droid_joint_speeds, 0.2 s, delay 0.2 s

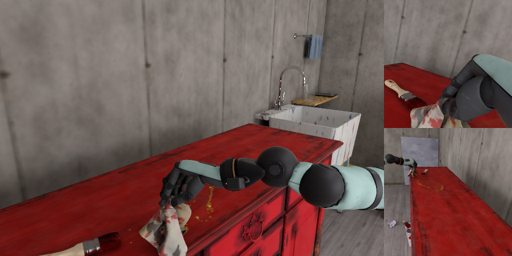R joints -60 34 76 42 -34 11, 495 556 1049, 43 47 -77, 86 4 50, 0, tips 13 40 125, 21 51 126, 5 53 127, -10 42 119, -28 48 109. Torso joints 485. Base. Camera 85 899 1360, 67 -69 -27, -72 -69 -1

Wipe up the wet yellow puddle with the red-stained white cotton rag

[0.07, -0.21, -0.14, -0.12, 0.28, 0.25, 1.00, 0.000, 0.000, 0.000, 0.000, 0.000, 0.000, 0.000, 0.000, 0.000, 0.000, 0.000, 0.000, 0.000, 0.000, 0.000, 0.000, 0.000, 0.000, 0.00]
